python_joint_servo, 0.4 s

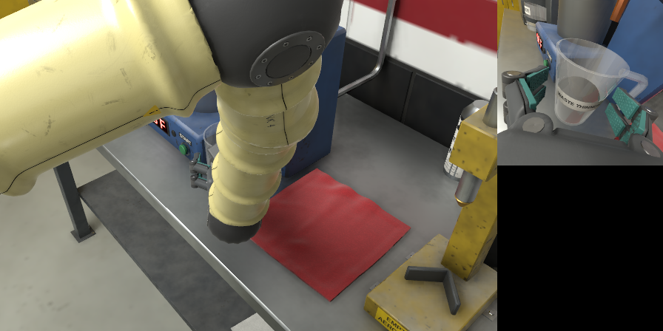R joints 115 23 18 111 -65 45 -7, 771 -53 71, 54 77 -34, 82 -58 0, 104. Torso joints 742. Camera 327 -645 698, 49 58 -65, 76 -65 0
arm.servo_j([2.002, 0.398, 0.312, 1.929, -1.140, 0.778, -0.117])
arm.gripper.move(0.104)
torso.move(0.742)

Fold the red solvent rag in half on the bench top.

arm.servo_j([2.087, 0.471, 0.216, 2.025, -1.206, 0.761, -0.138])
arm.gripper.move(0.100)
